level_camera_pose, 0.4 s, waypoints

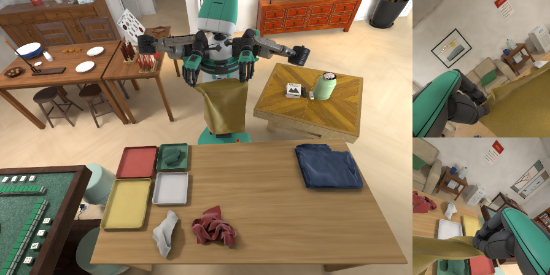R -123 629 840, -14 94 -30, -40 -34 -85, 0, tips 16 44 124, 22 48 125, 4 52 127, -13 47 122, -28 49 110. L 120 628 846, -7 88 -48, 13 48 87, 2, tips 15 -38 125, 18 -55 127, 4 -55 127, -13 -47 122, -28 -49 109. Base. Camera 1108, -7 79 61, 100 9 0
R469657460486594470460466415000t500500500i500500500m500500500r500500500l500500500 L530657461493588452513548587002t500500500i500500500m500500500r500500500l500500500 B500500500

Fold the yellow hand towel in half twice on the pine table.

R469667460489596475459473413000t502521491i498490495m501489494 L530666462494592461513540591000t503473489i501519493m500508496l500499500
